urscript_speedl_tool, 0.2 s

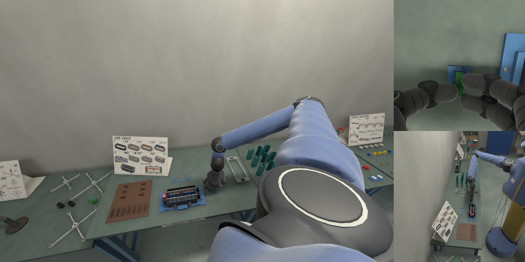R 114 832 485, -1 100 0, -99 0 -16, 3, tips 0 -14 158, 15 12 161, -15 12 161. Base. Camera 878, 0 60 80, 100 0 0

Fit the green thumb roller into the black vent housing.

speedl(in_tool([0.028, 0.150, -0.138, -0.45, 0.00, 0.00]), a=5)
rq_move(255)
set_thumb([0.000, 0.000, 0.000])
set_index([0.000, 0.000, 0.000])
set_middle([0.000, 0.000, 0.000])
set_base([0.000, 0.000, 0.00])
